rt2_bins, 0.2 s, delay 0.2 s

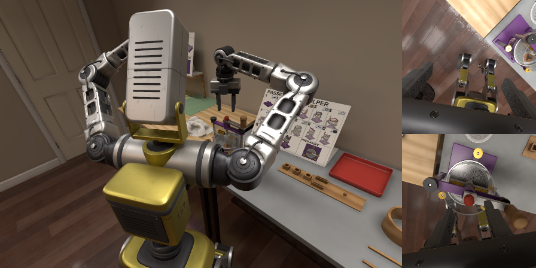R 408 -98 335, 0 0 -100, 0 -100 0, 48. L 376 150 437, 0 0 -100, 0 -100 0, 110. Base. Camera -339 -269 704, 78 31 -54, 31 -95 -10

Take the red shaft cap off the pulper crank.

0 127 129 110 128 128 128 144 128 128 128 128 128 128 0 128 128 128
